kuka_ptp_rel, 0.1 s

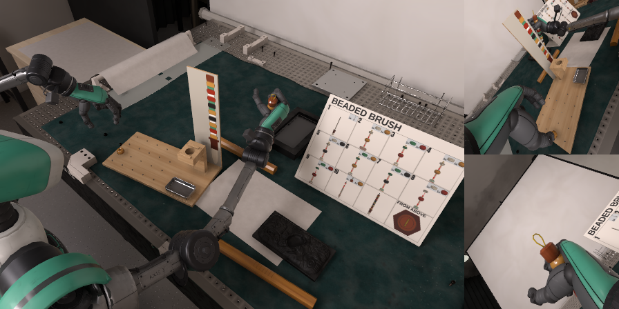R joints 80 11 -42 41 -139 -24 -96, 841 -98 1096, 53 79 33, 68 -62 39, 18, tips 15 8 124, 20 42 64, 5 40 65, -14 38 64, -19 22 70. L joints 129 79 -84 127 98 -77 24, 447 220 1034, 0 0 -100, -89 46 0, 56, tips 15 -11 124, 24 -82 125, 6 -82 125, -10 -40 66, -21 -39 59. Torso joints 155. Base. Camera 116 -598 1706, 52 47 -72, 66 -75 -1

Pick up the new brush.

R: PTP_REL {A1 -0.03, A2 0.02, A3 0.03, A4 0.07, A5 0.01, A6 0.03, A7 -0.04}
R: GRIP(14.3)
L: GRIP(55.5)
